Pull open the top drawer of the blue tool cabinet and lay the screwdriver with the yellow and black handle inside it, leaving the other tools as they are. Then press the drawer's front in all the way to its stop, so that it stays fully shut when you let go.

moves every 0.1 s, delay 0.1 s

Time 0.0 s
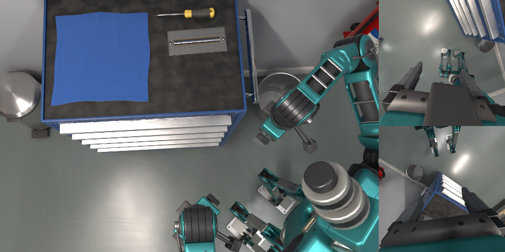C579 R554731293500600500433500426094e603710336 L504724236500600500567500574094e511687165

hold
R499501503500502501500 L496501500502499499500
R498503508500505501497e507498502 L491502499506498497496
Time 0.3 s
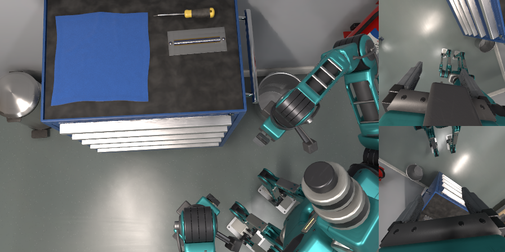C579 R554731293499600500432499427094e604710336 L503725236501600501567499574094e510687164

R495506514501509502500e514495504 L481504496513496494500
R493507520501513504496e519494505 L469507493520494492497
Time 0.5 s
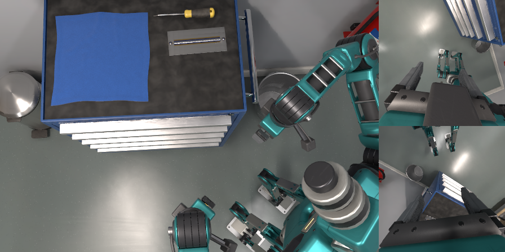C579 R553732296498600500427499431091e606709337 L499725235505599510565489575090e508692160

R491510527501518506500e524493506 L460511489525492491500
R489513535501522507496e529490505 L456514485527491491496
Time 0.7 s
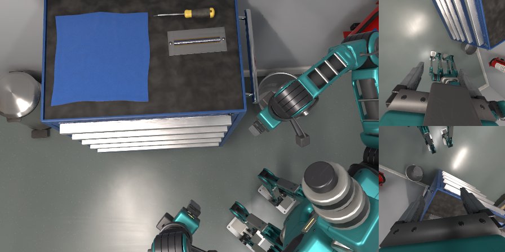C579 R550735304493600502417495445083e611707338 L488728232512593534557465575083e505702151

R488515540500525508500e528494505 L455517484527491491500
R487515542499526510496 L456521483527490492497
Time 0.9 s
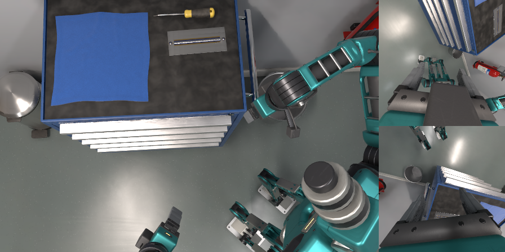C579 R548738311488599503410491458083e618706339 L481731229515586549551451571083e503716143

R486516543499526510500 L457526485527490492500
R486516543498527510496 L458531488527490492496
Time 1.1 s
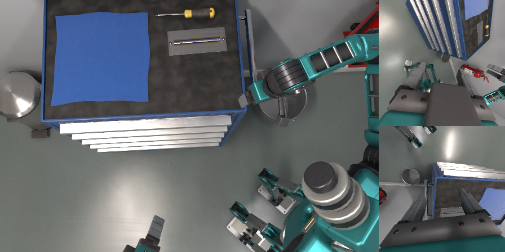C579 R545741320482598505404483476079e621708341 L471737226515573567542434562080e503731138

R486516543497527510500 L461538495526489492500
R486516542496526510496 L465543504525488493496
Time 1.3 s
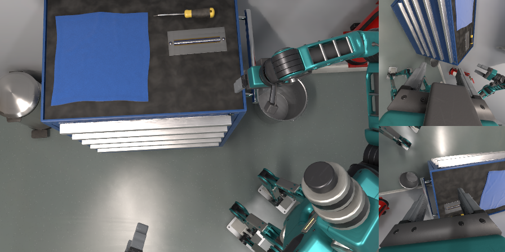C579 R541746332474596508403474502071e624712343 L461747225512553584530417547072e505744135

R486516542496526510500 L471545515523489493500
R486515542495526511496 L478545526520490493497e504517500
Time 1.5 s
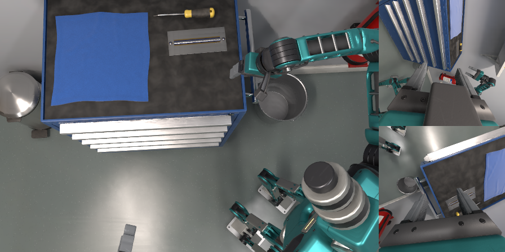C579 R539748339470595510407469517071e626715345 L456755227509541591524411537072e507753134

R488513539495523511500 L486540531516492494500e498504503
R490512534495519509500 L493533530511494496500e495509507
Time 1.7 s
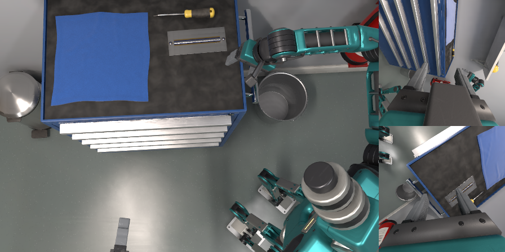C579 R536752350463592512416462539067e627718346 L452766236504527596517405526069e507754135

R491510530495517508497 L496528529509495497500e496529513
R489511533494519509500 L501529535509495496500e500552522
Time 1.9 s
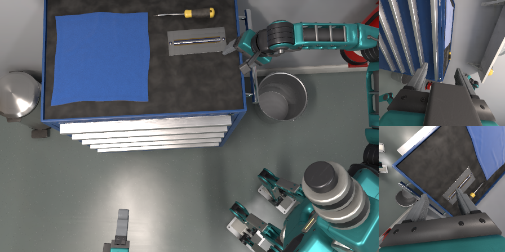C579 R534754354461591513422460548064e627720346 L452771240502521598514403521069e506760138

R488513538492522511496 L506531543508495496495e501554528
R487515542491524512500 L511530549508496496500
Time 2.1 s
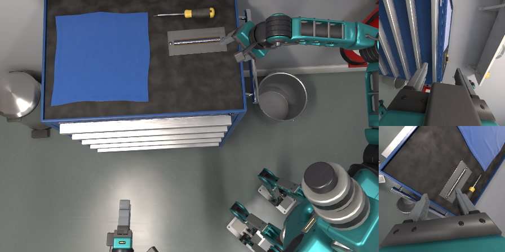C579 R531758365454588515439457566060e628722347 L453780252498514599509401514064e506772144

R486515542490524513496 L514527550507497496500
R486515542490523513500e494511502 L518526551506498496500
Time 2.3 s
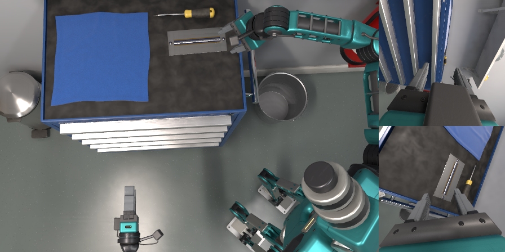C579 R529760372450585516452457576056e627726348 L456784261497510599507401510064e507781151

R486514542489522513496 L521524552505498497496
R486514541488521513500 L523520550504498497500
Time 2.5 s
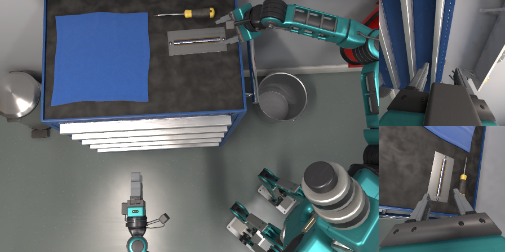C579 R526763381445582518469460587052e625728348 L460790272496505600504400506060e508788159

R487514539488520513500 L524516547504499498500
R488511534490518512500 L524513541503500498500
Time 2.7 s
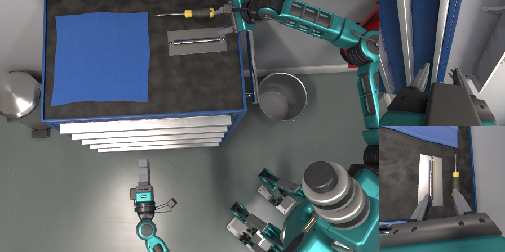C579 R523767390441578519487467593052e621731348 L466794283495502600502400503060e509793166

R490509528491514510497 L522511535502500499500e502512523
R492506521493510507500 L517507526501500499500
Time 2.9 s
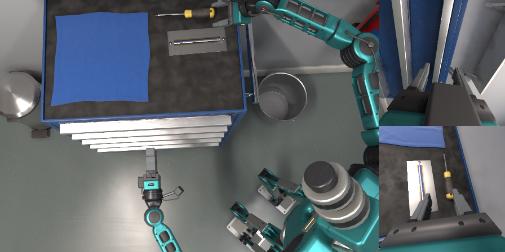C579 R521769397437575521500473596049e618734348 L471796291495501600501400501060e510796172

R494504515495507505500 L513505517501500499503
R497502507498504503500 L507502508
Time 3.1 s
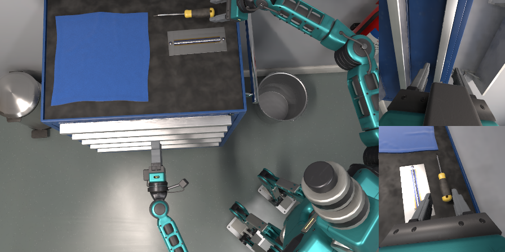C579 R520770400436573521506477597049e615736347 L474797295495500600500400500060e510798175

R499501502 L502501502
L500499500500500500495
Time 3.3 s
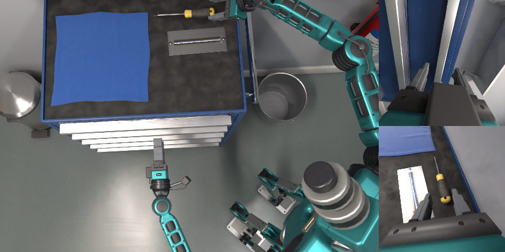C579 R519770401435573522508478597049e615736347 L474798296495500600500400500063e511798175

R500500500500500500500
hold
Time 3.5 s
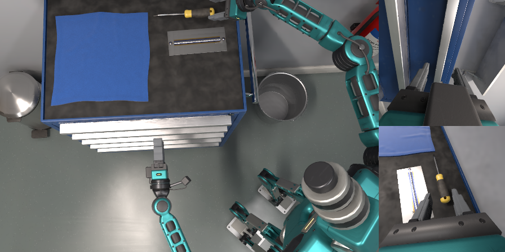C579 R519770401435573522508478597049e615736347 L474798296495500600500400500058e510798175

hold
hold
R496505502500501501500 L500500507
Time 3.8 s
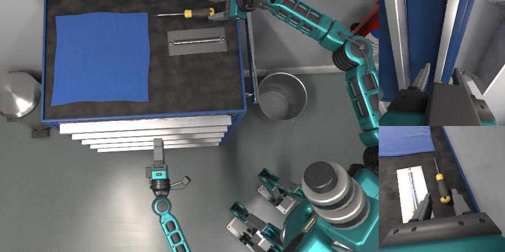C579 R519770401435572522508478597049e615736347 L474798296495500600500400500058e510798175

R493512504 L499501514
R490521507499501501500 L498501522
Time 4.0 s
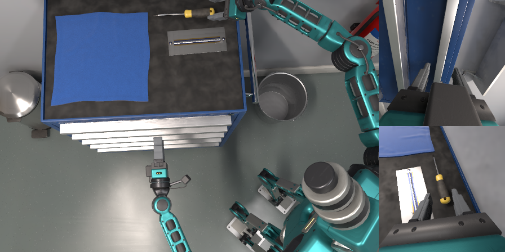C579 R518773402435572523509478597049e613737347 L474798299495500600500400500058e510798178

R488524508500502501500 L498500526
R490523507500501501500 L498500525
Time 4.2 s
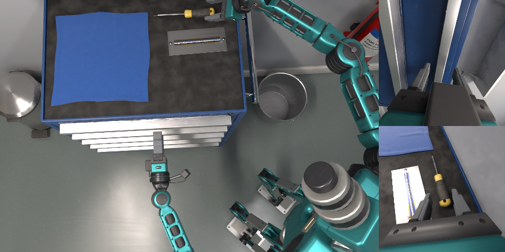C579 R515779404434572523511478597049e609740345 L474798306495500600500400500058e509798183

R493518505500500501460 L498501519500500500460
R496511503500500500460 L500501512500500500460
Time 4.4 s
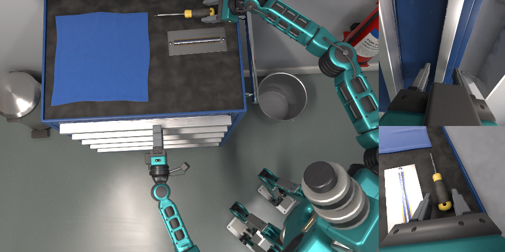C579 R514782405434571523511479597049e606742344 L473798309495499600500400500056e509798188

R498505501500500500460 L500500505500500500460
L499499501500500500460
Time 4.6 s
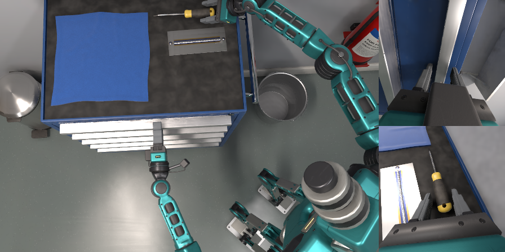C579 R513783405434571523511479597035e604743343 L473798310495499600500400499033e509799189

R500500500500500500460 L500500500500500500462
hold
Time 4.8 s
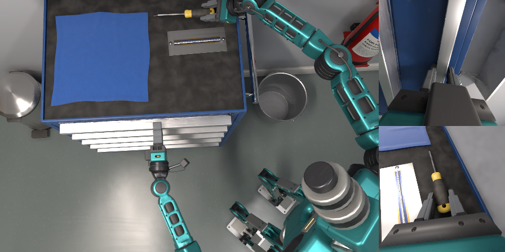C579 R513783405434571523510479597033e604743343 L473798310495500600500400500024e509799189

L500498500500500500500
hold
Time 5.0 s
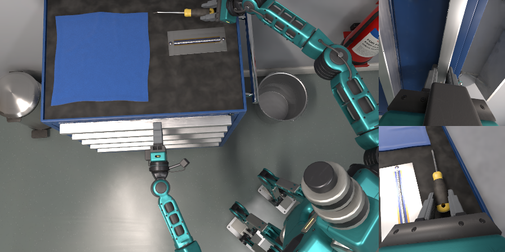C579 R513783405434572523510479597032e604743343 L473798310495500600500400500024e509799189

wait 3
L500497500
hold
hold
R503492497 L501496494
R504483493 L501497486
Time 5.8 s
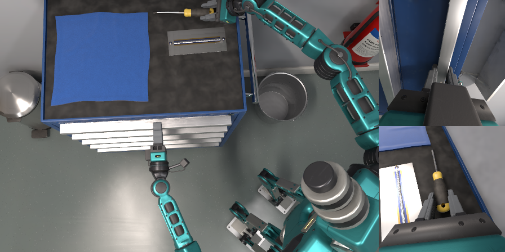C579 R513783405434572523510479597032e605743344 L473798310495500600500400500024e509799189

R506471484 L502497475
R505465473 L503497465
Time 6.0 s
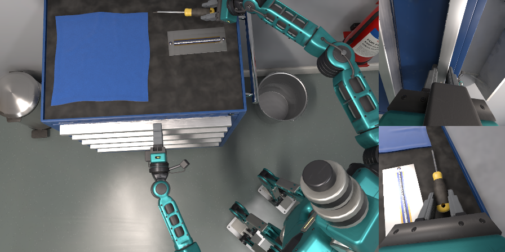C579 R514777402434572523511479597032e610739346 L473798306495500600500400500024e509799185

R500470462501499500500 L503497457
R493481454500497500500 L504497455e507495458
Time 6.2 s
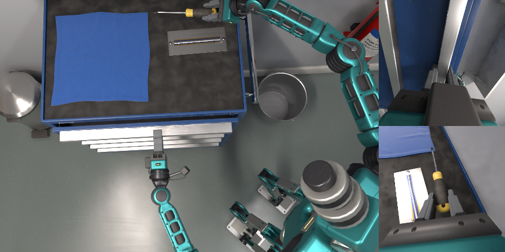C579 R514770394434571523510478597032e616735347 L474798296495500600500400500024e511799176

R489491450499497500500e508487501 L504497454
R487496449500497500500e504487499 L503497454
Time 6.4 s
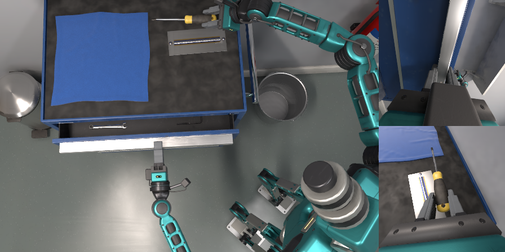C579 R512768386434572522508478597032e618732347 L474798289494500600500400500024e514798167

R486498448500497501500 L504497454
R485499448500497501500 L504497454
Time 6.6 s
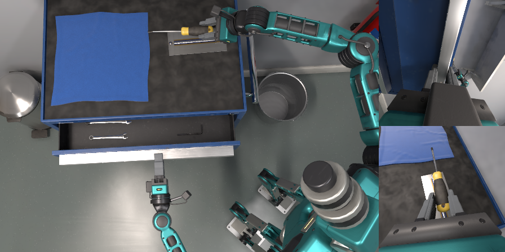C579 R509768375433572521506478597032e618730347 L475798279494500600500400500024e517797159

R485499449500497500500 L504497454
R485499449500496500500 L503497453
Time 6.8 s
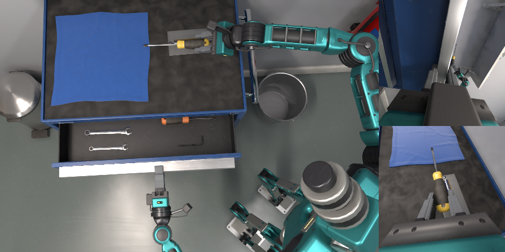C579 R506768364433571519504478597032e616729346 L475798268494500600500400500024e522795151

R485499448 L503497453
R485498449499497500500 L503497454
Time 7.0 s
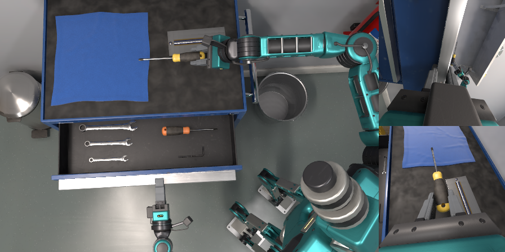C579 R502768353432572517502478598032e612727345 L476798258494500600500400500024e527794145

R485498449500497500500 L504497455e520487475
R485499450500497501500 L504497456e520486477
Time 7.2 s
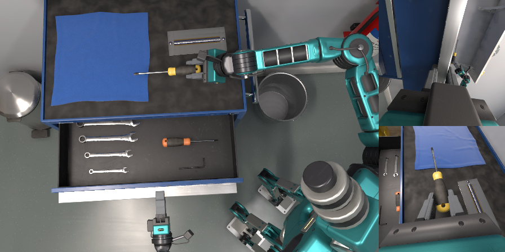C579 R498768342432572516500478598032e608726343 L476798248494500600500400500024e532791139

R486499451500497501500 L504497460e521492484
R488498456500497500500 L504497466e522500492
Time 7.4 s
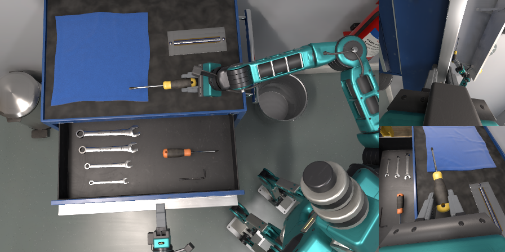C579 R495768330432572514498478598032e603725341 L477798238494500600501400500024e537789135

R491498466500498500500 L503497475e516501495
R495498477500498501500 L503498483
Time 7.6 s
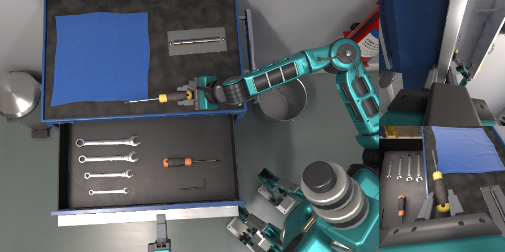C579 R492768320432572513496478597032e599724339 L477798230494500600500400500024e541790134

R498499489 L502498491
hold
